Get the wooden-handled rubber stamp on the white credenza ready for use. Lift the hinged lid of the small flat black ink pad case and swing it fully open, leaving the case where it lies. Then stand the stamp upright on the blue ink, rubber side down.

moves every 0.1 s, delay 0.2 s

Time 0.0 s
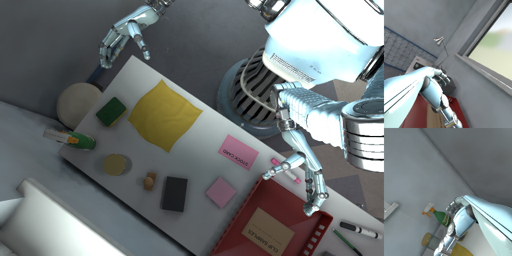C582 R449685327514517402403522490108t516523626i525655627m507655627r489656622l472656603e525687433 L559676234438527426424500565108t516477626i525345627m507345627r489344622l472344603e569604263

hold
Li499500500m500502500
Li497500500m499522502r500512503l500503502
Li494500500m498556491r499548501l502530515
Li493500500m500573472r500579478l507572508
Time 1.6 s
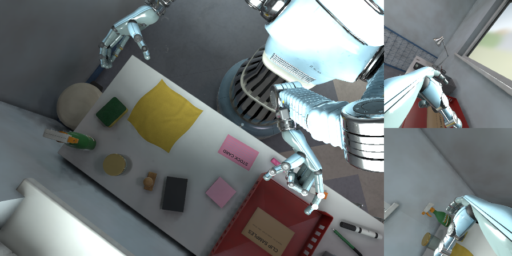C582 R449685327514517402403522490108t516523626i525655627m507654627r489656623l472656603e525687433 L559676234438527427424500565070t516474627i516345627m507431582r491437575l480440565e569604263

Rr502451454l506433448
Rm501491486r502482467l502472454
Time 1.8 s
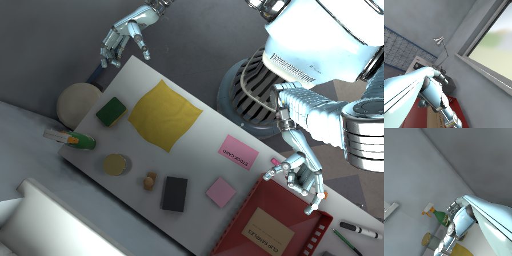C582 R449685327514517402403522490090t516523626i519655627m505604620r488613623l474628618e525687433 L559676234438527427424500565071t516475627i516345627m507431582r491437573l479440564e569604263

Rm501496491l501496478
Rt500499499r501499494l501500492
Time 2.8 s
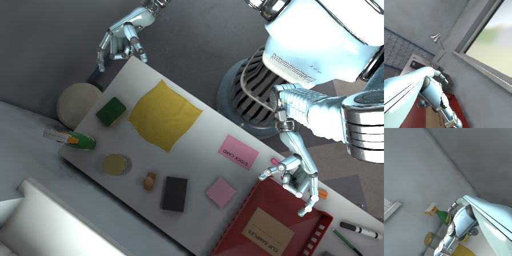C582 R448681322518518403404522486072t516523627i516655627m507569582r491563571l479561563e517685432 L554677234433530432429500570071t516475627i516345627m507431582r491437572l479440563e569601266

R506491451504492501500 L463514489505519498500e511505482
R512498452504492501500 L461517488505519499500
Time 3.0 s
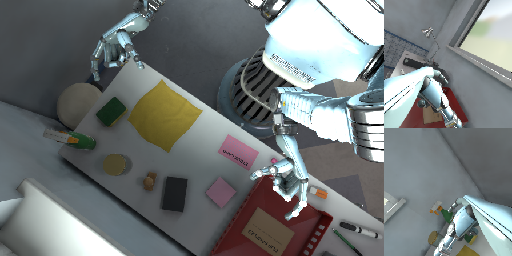C582 R446677313523522405404522482072t516523627i516655627m507569582r491563571l479560563e506681428 L547679232426535442438499578071t516475627i516345627m507431582r491437572l479440563e571600265

R517505454505492501500 L460520488505519499500
R521510456505492501500e468485471 L459522488505519499500e512518472
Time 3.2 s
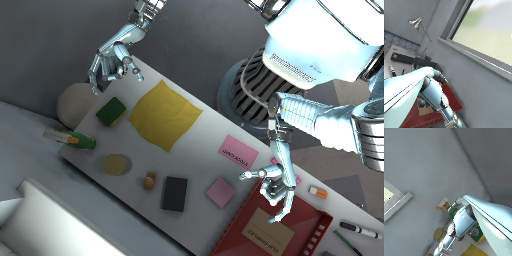C582 R448675303529525408406523476072t516523627i516655627m507569582r491563571l479560563e495678422 L539682230420538454449497586071t516475627i516345627m507431582r491437572l479440563e573601261

R524514458505492500500e471486471 L459522489506519498500e523525460
R526518460505492500500e475490470 L461522489506518497500e524522465
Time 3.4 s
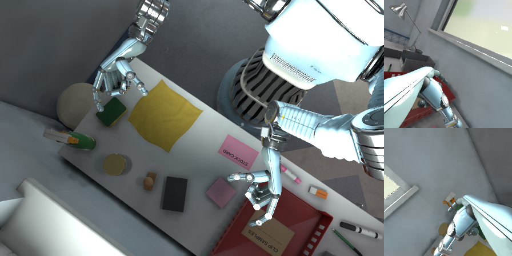C582 R450675295534528410407523472072t516523627i516655627m507569582r491563571l479560563e488675415 L532685228416539463458495591071t516475627i516345627m507431582r491437572l479440563e573603259

R528521464504492501500e478495470 L461520491507518496500
R529523467504492501500e481502470 L462518493507518495500
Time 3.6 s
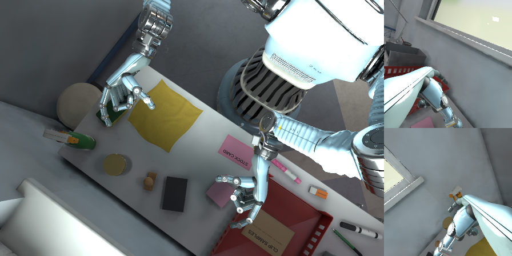C582 R455678286539532413408524468072t516523627i516655627m507569582r491563571l479560563e481672409 L522690227412541477471492595071t516475627i516345627m507431582r491437572l479440563e578609250

R531526470505491500500e485511469 L465517494508517494500
R533528472505491500500e489519470 L467516494509516493500
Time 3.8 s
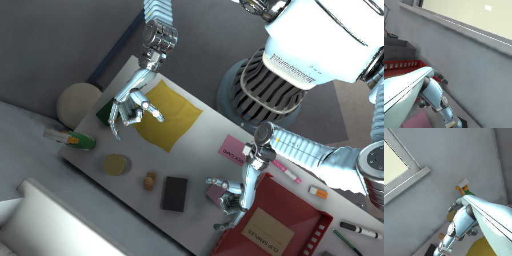C582 R463684275545535418411524462072t516523627i516655627m507569582r491563571l479560563e476671402 L511696225411545494487486598071t516475627i516345627m507431582r491437572l479440563e581612246

R534530476505491500500 L467515495509516493500
R534532480505491500500 L468514496509515492500
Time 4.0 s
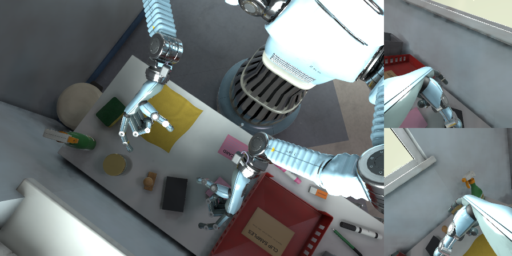C582 R467688271548538421412525459072t516523627i516655627m507569582r491563571l479560563e473673395 L505699224413548505496483598071t516475627i516345627m507431582r491437572l479440563e581614244

R533532486504491500500 L470513497509514492500
R529530493504492501500 L474510498508513493500e486502508
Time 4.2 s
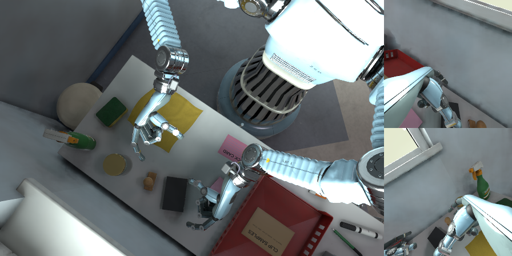C582 R476696264554541427416527453072t516523627i516655627m507569582r491563571l479560563e471678389 L496704224418553522509474596071t516475627i516345627m507431582r491437572l479440563e582615243

R523525499503494501500 L480508498506510494500e485502509
R516518503502496500500 L485505498504507496500
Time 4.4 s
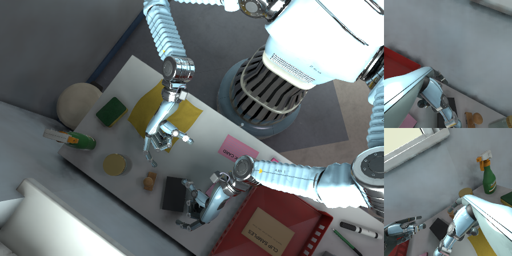C582 R484703261558544432419528449072t516523627i516655627m507569582r491563571l479560563e471684384 L489707223424556534517467593071t516475627i516345627m507431582r491437572l479440563e580616244

R510511504502497499500 L491503499503504498500
L497501500
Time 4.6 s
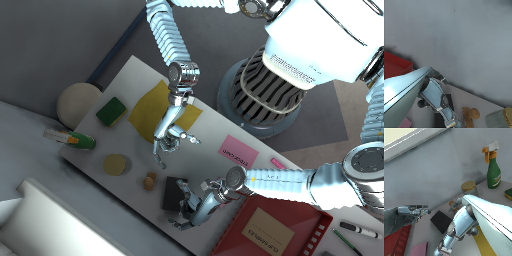C582 R489709260561546436421529446072t516523627i516655627m507569582r491563571l479560563e472688383 L485710223430557543523462589071t516475627i516345627m507431582r491437572l479440563e576616246

hold
hold
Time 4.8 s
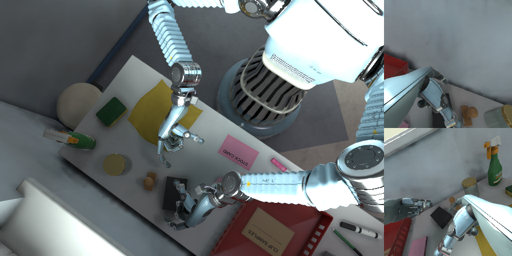C582 R491712261563547438422530445072t516523627i516655627m507569582r491563571l479560563e473689384 L483710223432557547526459587071t516475627i516345627m507431582r491437572l479440563e575617246

hold
R499512496 L495511497
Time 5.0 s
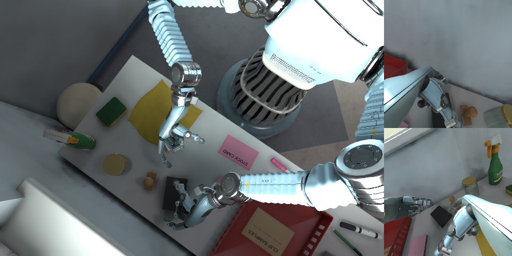C582 R491712262563547438423530444072t516523627i516655627m507569582r491563571l479560563e473688384 L483710223433557547526459587071t516475627i516345627m507431582r491437572l479440563e575617247

R498524492500500501500 L491523496
R498530490e508520493 L492531498
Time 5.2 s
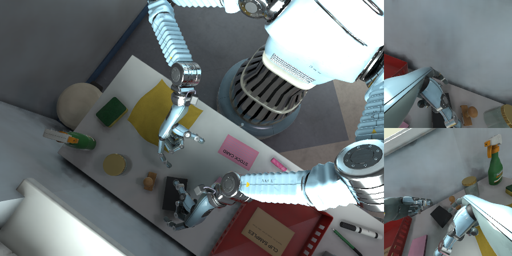C582 R491712261563547438423530444072t516523627i516655627m507569582r491563571l479560563e473688384 L482711223432557547526459588071t516475627i516345627m507431582r491437572l479440563e575617247

R499528490e508518492 L496529502
R500521492e507515493 L500521505
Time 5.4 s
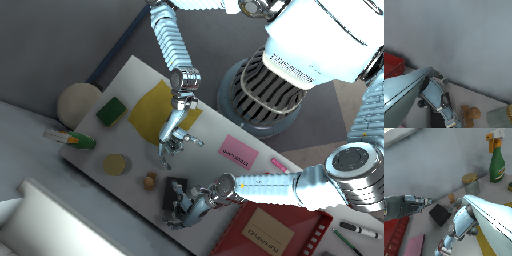C582 R491719259563547438423530444072t516523627i516655627m507569582r491563571l479560563e474692382 L480717222433557547526459587071t516475627i516345627m507431582r491437572l479440563e572622246

R500513494e505510495 L501513506
R500506494e502505494 L501506506
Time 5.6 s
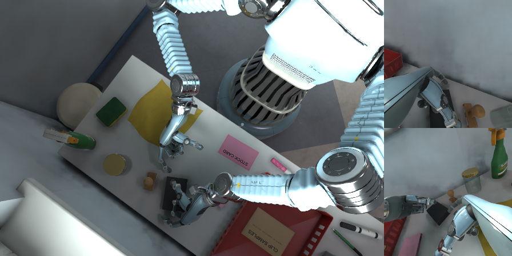C582 R490725257563547438423530444072t516523627i516655627m507569582r491563571l479560563e476696381 L479723223433557547526459587071t516475627i516345627m507431582r491437572l479440563e571628244

R499501493 L501501507
R499500494 L502500506
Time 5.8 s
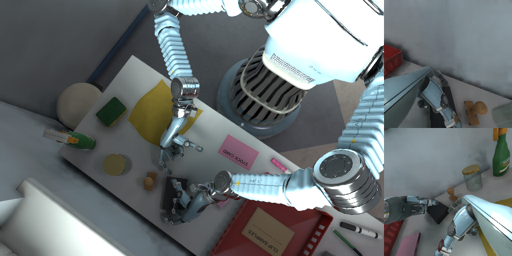C582 R490727256563547438423530444072t516523627i516655627m507569582r491563571l479560563e477698380 L479725224433557547526459588071t516475627i516345627m507431582r491437572l479440563e570630243

R500499496 L501499505
R501497498 L501497503
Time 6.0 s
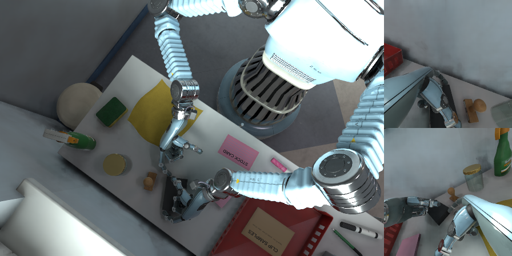C582 R490727254563547438422530444072t516523627i516655627m507569582r491563571l479560563e477699378 L480725226432557547526459588071t516475627i516345627m507431582r491437572l479440563e570630244

R501494499 L501495502i500502501
R502491499 L503492501i500503502
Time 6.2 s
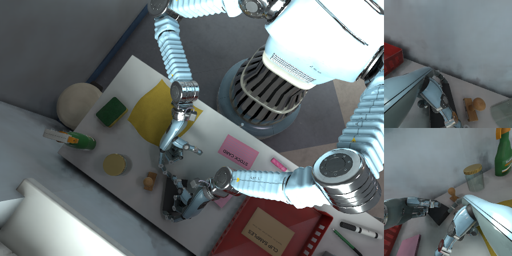C582 R490727253563547438422530445072t516523627i516654627m507569582r491563571l479560563e477699377 L480725226432557546525459588072t516475627i516342626m507431582r491437572l479440563e570630244

R503490499 L503490500i501504502
R503493500 L502493500
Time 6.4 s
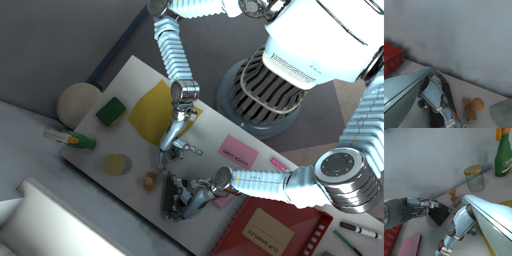C582 R490727253562547438422530445072t516523627i516654628m507569582r491563571l479560563e477699377 L480724226432557546525459588072t516475627i516342626m507431582r491437572l479440563e570629244

Ri501502500 Li500505502
Li500505502
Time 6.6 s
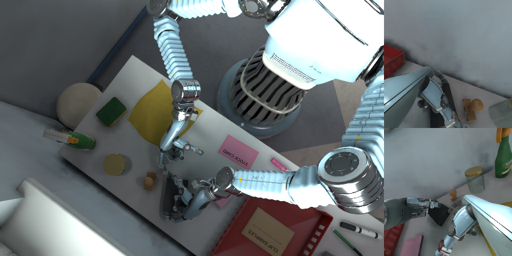C582 R491725253562548438422530445072t516523627i516654628m507569582r491563571l479560563e476699376 L481722226432557546525459588072t516475627i516342627m507431582r491437572l479440563e571627244

R500499499 Li499505502
Ri501502499
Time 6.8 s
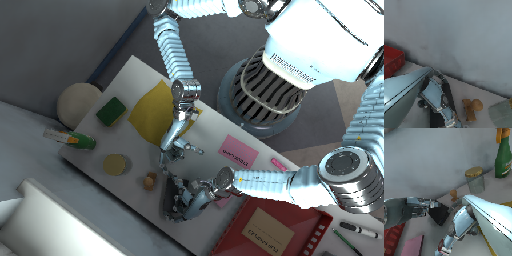C582 R491724253562548438422530445072t516523627i516655628m507569582r491563571l479560563e476698376 L481722226432557546525459588072t516475627i517343627m507431582r491437572l479440563e571626244

L500501502i499506502
R499503500 L499505502
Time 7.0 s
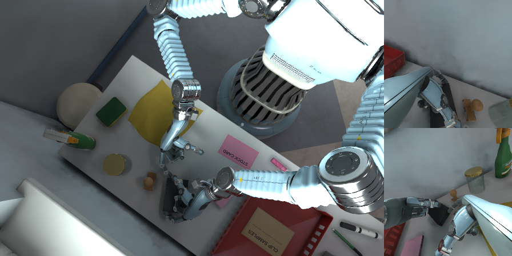C582 R491724253562548438422530445072t516523627i516654628m507569582r491563571l479560563e476698376 L481722226432557546525459588072t516475627i517343627m507431582r491437572l479440563e571626244

R498507500 L498508502
R498508499i502503499 L497508502
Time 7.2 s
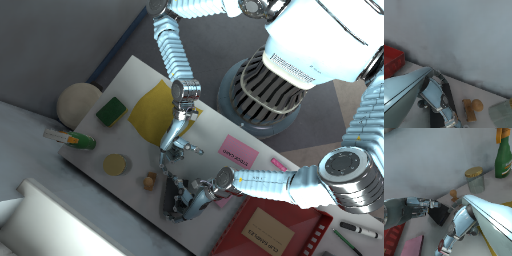C582 R491724253562548438422530445072t516523627i516654628m507569582r491563571l479560563e476698376 L481722226432557546525459588071t516475627i516344627m507431582r491437572l479440563e571626244

R499506500 L498507501i500506502
R501503504 L499504497
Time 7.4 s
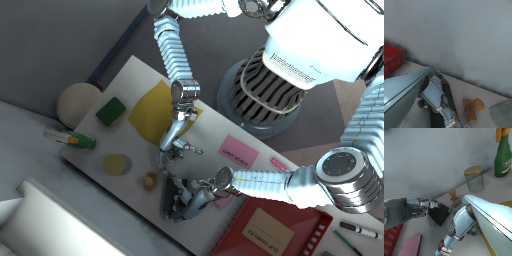C582 R490726254562548438422530445072t516523627i516655628m507569582r491563571l479560563e477699377 L480724226432557546525459588071t516475627i516344627m507431582r491437572l479440563e571628244

R503501508 L501502493500501500500
R507499507499495503500 L510501493496503502500
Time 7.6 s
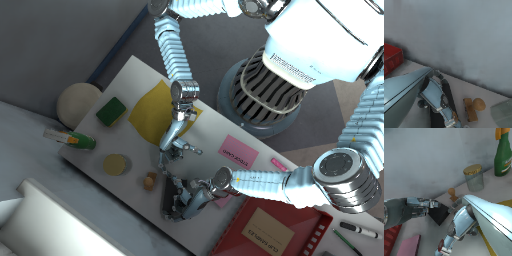C582 R490727254562547438422530445072t516523627i516655627m507569582r491563571l479560563e477700377 L480725226432557546526459588071t516475627i516345627m507431582r491437572l479440563e570629244

R513499503499491507500i499499500 L520502495492506505500i500498499
R517501501498488509500 L527504496490509507500i500496499
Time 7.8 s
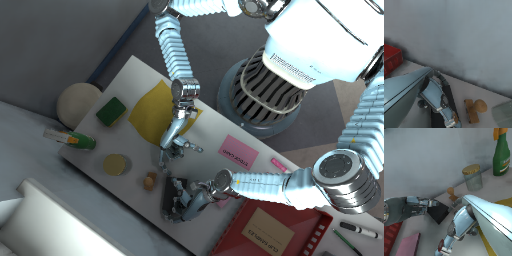C582 R491727256563548438423529444073t516523627i517657627m507569582r491563571l479560563e478699379 L480726224433558547527460588069t516475627i516350629m507431582r491437572l479440563e570630243

R518503501498487509500i499498501 L528506496489510509500i500495499
R516505501499488508500 L526508497489510509500i500497499
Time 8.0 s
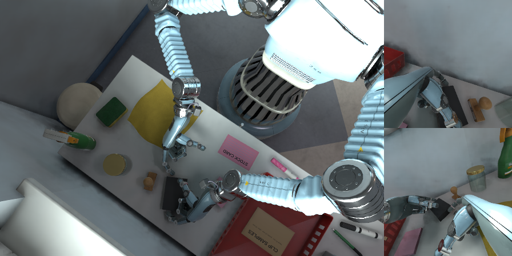C582 R494727256564551443426524438073t516523627i517657627m507569582r491563571l479560563e477698380 L485726224433558546533468589069t516475627i516349629m507431582r491437572l479440563e576633239

R514505500499489507500 L523509498491508507500
R508503498499493504500 L514506502495505504500e522518490
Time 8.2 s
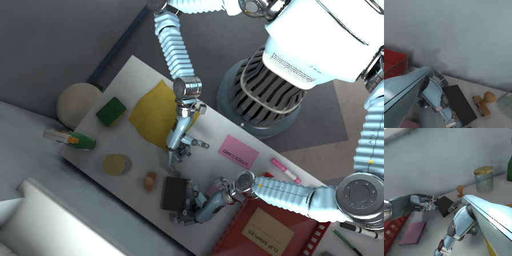C582 R498729257566555449431518430073t516523627i516656627m507569582r491563571l479560563e476697380 L491728223433558546541478588071t516475627i516345628m507431582r491437572l479440563e585638233

R502500495 L506502506e509509496
R499500494500500500500 L501500506500500501500
